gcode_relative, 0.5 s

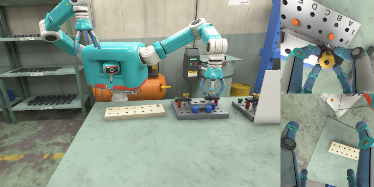R 352 40 320, 0 0 -100, 0 100 0, 126, tips 0 -73 123, 72 0 123, 0 72 123, -72 0 123. L 248 642 94, 0 0 -100, -100 2 0, 39, tips 0 27 123, 26 0 123, 0 -26 123, -26 0 123. Base. Camera 1062 601 395, -87 -35 -36, -36 93 -4

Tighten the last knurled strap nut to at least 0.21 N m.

T2 G91 G1 X0.7 Y0.1 Z0.0 A0.0 B0.0 C0.4 S30.3
T2 M100 (thumb) 0.0 -5.6 -0.5
T2 M100 (index) -5.6 0.0 -0.4
T2 M100 (middle) 0.0 3.9 0.0
T2 M100 (ring) 4.6 0.0 -0.1
